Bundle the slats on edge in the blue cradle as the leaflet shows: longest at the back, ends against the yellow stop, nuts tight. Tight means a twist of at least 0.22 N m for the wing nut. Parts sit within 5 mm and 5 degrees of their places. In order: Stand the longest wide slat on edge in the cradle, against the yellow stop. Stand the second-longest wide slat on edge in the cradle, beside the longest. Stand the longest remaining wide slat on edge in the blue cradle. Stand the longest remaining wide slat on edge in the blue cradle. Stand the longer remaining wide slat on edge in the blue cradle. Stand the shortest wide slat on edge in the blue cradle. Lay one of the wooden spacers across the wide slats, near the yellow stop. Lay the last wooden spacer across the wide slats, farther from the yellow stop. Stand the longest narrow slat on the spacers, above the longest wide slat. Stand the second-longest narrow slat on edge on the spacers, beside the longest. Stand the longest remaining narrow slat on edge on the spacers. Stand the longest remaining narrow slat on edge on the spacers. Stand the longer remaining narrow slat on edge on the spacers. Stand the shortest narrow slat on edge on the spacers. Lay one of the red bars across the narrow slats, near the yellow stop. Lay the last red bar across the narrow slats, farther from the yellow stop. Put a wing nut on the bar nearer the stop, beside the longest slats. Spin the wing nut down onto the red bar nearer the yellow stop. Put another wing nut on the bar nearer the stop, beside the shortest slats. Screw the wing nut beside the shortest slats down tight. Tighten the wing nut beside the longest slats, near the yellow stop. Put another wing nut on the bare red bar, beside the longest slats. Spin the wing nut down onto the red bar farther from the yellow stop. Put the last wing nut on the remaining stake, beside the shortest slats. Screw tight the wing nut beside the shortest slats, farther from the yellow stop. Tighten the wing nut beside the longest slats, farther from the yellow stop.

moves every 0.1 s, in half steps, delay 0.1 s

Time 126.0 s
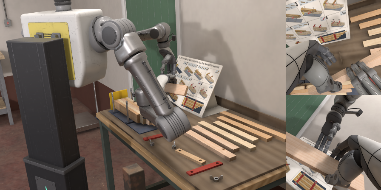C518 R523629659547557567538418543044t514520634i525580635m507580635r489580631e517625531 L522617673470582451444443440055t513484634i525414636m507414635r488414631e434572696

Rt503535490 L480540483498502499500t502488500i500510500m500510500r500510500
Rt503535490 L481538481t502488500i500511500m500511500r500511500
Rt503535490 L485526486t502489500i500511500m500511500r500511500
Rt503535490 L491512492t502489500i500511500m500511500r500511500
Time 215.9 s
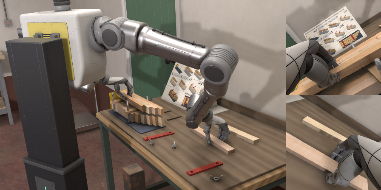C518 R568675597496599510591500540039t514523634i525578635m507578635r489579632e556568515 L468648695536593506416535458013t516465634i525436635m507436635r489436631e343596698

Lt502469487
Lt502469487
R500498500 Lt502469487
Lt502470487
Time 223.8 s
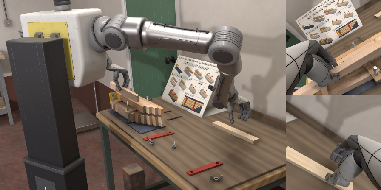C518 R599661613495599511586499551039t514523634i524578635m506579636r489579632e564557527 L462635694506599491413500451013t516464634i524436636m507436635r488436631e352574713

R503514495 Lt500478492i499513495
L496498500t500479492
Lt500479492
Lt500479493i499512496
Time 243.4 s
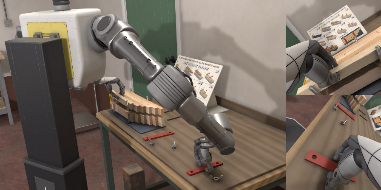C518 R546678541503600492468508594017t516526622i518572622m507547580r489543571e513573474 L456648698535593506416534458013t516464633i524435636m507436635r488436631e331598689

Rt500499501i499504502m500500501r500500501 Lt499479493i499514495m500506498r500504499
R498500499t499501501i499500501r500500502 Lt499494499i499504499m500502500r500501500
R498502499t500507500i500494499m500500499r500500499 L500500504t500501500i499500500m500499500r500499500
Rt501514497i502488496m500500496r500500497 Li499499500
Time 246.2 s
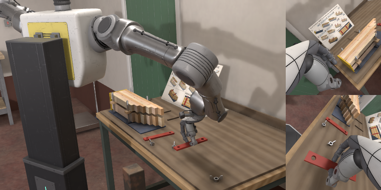C518 R534662572504599490466511593010t516531623i520567623m507549567r489547560e537561487 L414604731502599490401500486040t514477635i524421636m506421635r489421632e317516698

R457466603499496502500t501515494
R457466603t501515494
R457466603t501515495
R458466601500498500500t501515495
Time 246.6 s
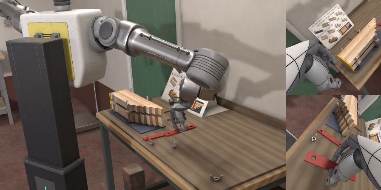C518 R526655593504599489465512593010t517531622i520567623m507549567r489547560e545573500 L414604731502599490401500486040t514477635i524421636m506421635r489421632e318515698

R456466602t501515495
R454466601500498500500t502515494
R450466599500496500500t502515494
R450466596e497588611
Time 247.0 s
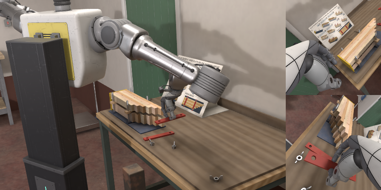C518 R517649615504599488463513592010t516531623i520567623m507549567r489547560e548590519 L414604731502599490401500486040t514477635i524421636m506421635r489421632e318515698

R448466595500498500500e469608615
R445466596500498500500e447616623
R442468593498498499500e435608631
R442472593498498499500e426594635
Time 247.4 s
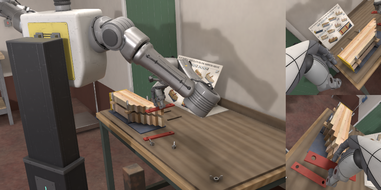C518 R506643635504599487462513591010t517531622i520567623m507549567r489547560e539612544 L413604731502599490401500486040t514477635i524421636m506421635r489421632e318515698

R444476594498498499500e417578634
R443480596e430550631
R443484596501496498500
R444488594501496498500
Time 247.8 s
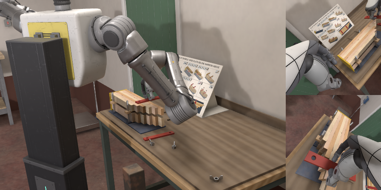C518 R494639655504599486461515591010t517531622i520567623m507549567r489547560e525623571 L413604731502599490401500486040t514477635i524421636m506421635r489421632e318515698

R442492593
R442496593500498500500 L500498496
R444498594500498500500
R444498594500498500500e470476597
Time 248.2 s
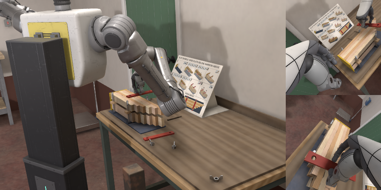C518 R482638675505599484459517590010t517531622i520567623m507549567r489547560e518621593 L413604731502599490401500486040t514477635i524421636m506421635r489421632e317515698

R443498596e471468595
R444498594503498499500
R445498596503498499500
R445496593502498501500
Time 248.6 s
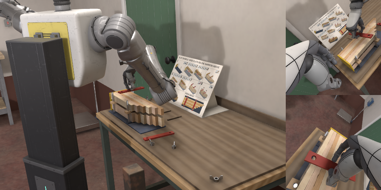C518 R470638696506598483458518589010t517531622i520567623m507549567r489547560e510614613 L413604731502599490401500486040t514477635i524421636m506421635r489421632e317515697

R447496592502498501500
R451498587503498499500
R463506564
R480514537503500499500e482478529
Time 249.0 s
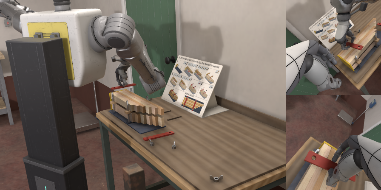C518 R458638715507598482456519588010t517531622i520567623m507549567r489547560e500606628 L413604731502599490401500486040t514477635i524421636m506421635r489421632e317515697

R494514513e499488513
hold
hold
hold
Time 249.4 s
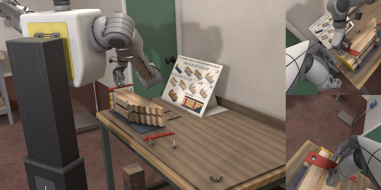C518 R456640718507598483456519588010t517531622i520567623m507549567r489547560e500605629 L413604731502599490401500486040t514477635i524421636m506421635r489421632e317515697

hold
hold
hold
R503496495 L504496493
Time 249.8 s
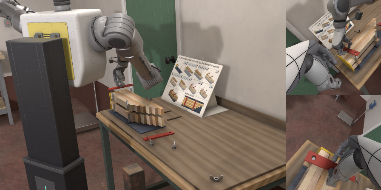C518 R456641719507598483456518588010t517531622i520567623m507549567r489547560e500605629 L413604731502599490401501486040t514477635i524421636m506421635r489421632e317515697

hold
R503498495
R502498497 L500498496
hold
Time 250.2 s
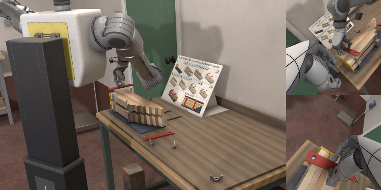C518 R457641718507598483456518588010t517531622i520567623m507549567r489547560e500605629 L414604731502599490401500486040t514477635i524421636m506421635r489421632e317515697

R499498497502502501500
R501502498506508499500 L500498496
R502506497507512497500
R500508496508514495500e481520486
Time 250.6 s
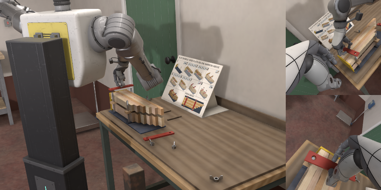C518 R457642719507599485460516590010t517531622i520567623m507549567r489547560e500606627 L413604731502599490401501486040t514477635i524421636m506421635r489421632e317515697

R501508498508514495500e473522486
hold
hold
hold
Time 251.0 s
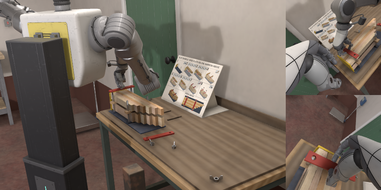C518 R457643719508599488467514593010t517531622i520567623m507549567r489547560e497610625 L413604731502599490401501486040t514477635i524421636m506421635r489421632e317515697

R500504496502500501500
R500510496504500500500
R499514494
R499514494
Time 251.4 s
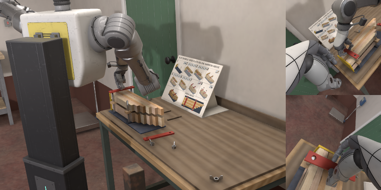C518 R457645719507599490467512593010t517531622i520567623m507549567r489547560e497611623 L413604731502599490401500486040t514477635i524421636m506421635r489421632e317515697

R499518497e503500499
R501518498e504498500
R502510497t504515495i501487494e502498501
Rt504515495e499498502
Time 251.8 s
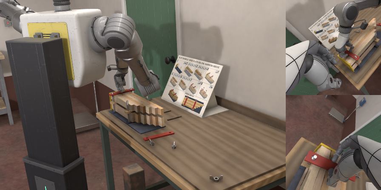C518 R457649719508599490467512593010t517531622i520567623m507549567r489547560e497611623 L413604731502599490401500486040t514477635i524421636m506421635r489421632e317515697

Rt504515495
Rt504515495
R499500497t503511496i501490495
R499498497t501504499i500496499
Rt500499500i500501500
R502496497
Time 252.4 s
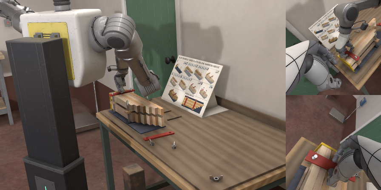C518 R457649719508599490466512593010t516531622i519567623m507549567r489547560e497611623 L413604731502599490401501486040t514477635i524421636m506421635r489421632e317515697

R502490497t500499500i500502500
R502470497t500498500
R503444492t500496500i500504500m500500501e497492508
R515422472t499496500i499506500m500499506r500498505e504500498
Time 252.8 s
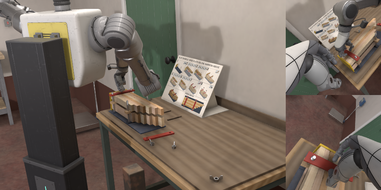C518 R457644718508599490467512593013t516529622i519570623m507549568r489547560e498611624 L413604731502599490401501486040t514477635i524421636m506421635r489421632e317515697

R530414448501500503500r500497507e517508484
R551432418m500500506r500497507e537522459
R565460395m500500506r500499506e549532436 L503498495502500501500
R573484383497498501500m500500506
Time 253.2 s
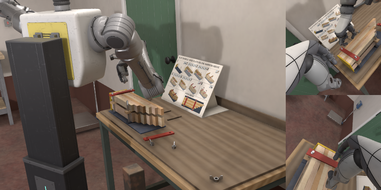C518 R466630704506599492467510594019t516526622i518575623m507548575r489543568e504616614 L413604731502599490401500486040t514477635i524421636m506421635r489421632e317515697

R572496380497498501500m500499505r500500503
R573500378 L499498497
R573500378499500502500
R573500378498498503500
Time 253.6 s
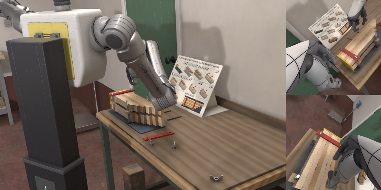C518 R481630679505600493466509594018t516526622i518575623m507547580r489543571e515623593 L413604731502599490401500486040t514477635i524421636m506421635r489421632e317515697

R573504378
R572510377
R569522378497500501500
R558542383499500502500
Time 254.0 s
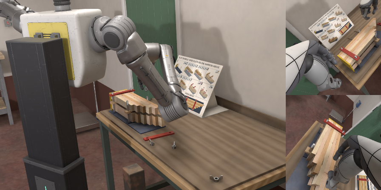C518 R495632655504600493465509593018t516526622i518575623m507547580r489543571e523625567 L414604730502599490401500486040t514477635i524421636m506421635r489421632e317515697

R548564389
R534588399499498502500
R524602412e468492365
R515610422
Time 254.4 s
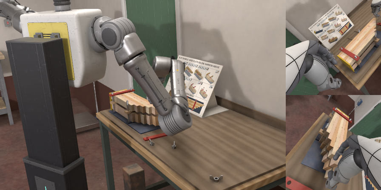C518 R503648634503600493464508593018t516526622i518575623m507547580r489543571e519625536 L413604730502600490401500486040t514477635i524421636m506421635r489421632e318515698

R511606429
R506586445
R503558462500500500500
R501530479
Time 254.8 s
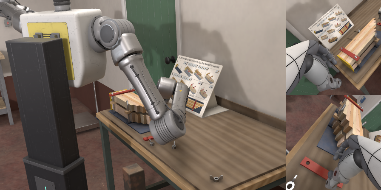C518 R505667623503600492464508593018t516526622i518575623m507547580r489543571e511624520 L413604730502600490401500486040t514477635i524421636m506421635r489421632e318515698

hold
hold
hold
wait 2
R498498499
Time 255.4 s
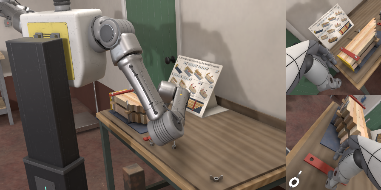C518 R505668622503600492464508593018t516526622i518575623m507547580r489543571e510623520 L414604730502600490401500486040t514477635i524421636m506421635r489421632e318515698

hold
hold
hold
R501516498
R501534498
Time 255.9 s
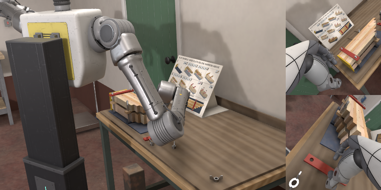C518 R505668623503600492464508593018t516526622i518575623m507547580r489543571e510624520 L414604730502600490401500486040t514477635i524421636m506421635r489421632e318515698

R501542498
R501538498
R501532498
R499524497
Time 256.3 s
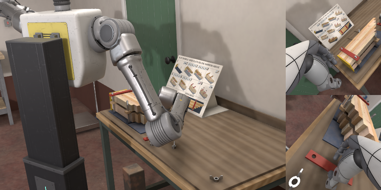C518 R505676623503600492464508593018t516526622i518575623m507547580r489543571e508625520 L414604730502600490401500486040t514477635i524421636m506421635r489421632e318515698

R499514497
Ri499501501
hold
Ri499502502
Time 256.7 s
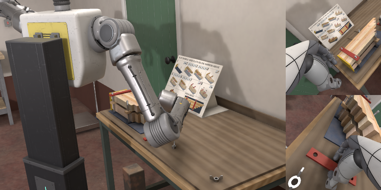C518 R505678623503600493464508593018t516526622i518574622m507547580r489543571e507625520 L413604730502600490401500486040t514477635i524421636m506421635r489421632e318515698

Rt500502500i499501502
R500504496t501505500i500497502
R500506496t501505500i500497501
Rt501505500i500497501
Rt500500499i500496501
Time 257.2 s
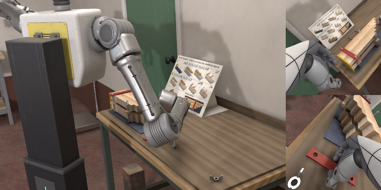C518 R505678623503600493464508593013t516530623i518571623m507547580r489543571e507625520 L413604731502599490401500486040t514477635i524421636m506421635r489421632e318515698

Rt500499500
Ri500497501
Rt500505499i500498499
Rt501511497i501493497m500500497r500500497
Rt501517495i502487495
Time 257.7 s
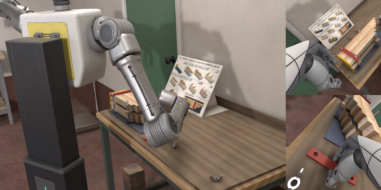C518 R505679623503600493464508593010t517531622i518569622m507547579r489543571e507625520 L413604731502599490401500486040t514477635i524421636m506421635r489421632e318515698

Rt501516495i502486495m500500496r500500497
R501502494t501515495m500500497r500500497
R501500494t501515495m500500497r500500497
R500498496t501515495m500500497r500500497e509496501
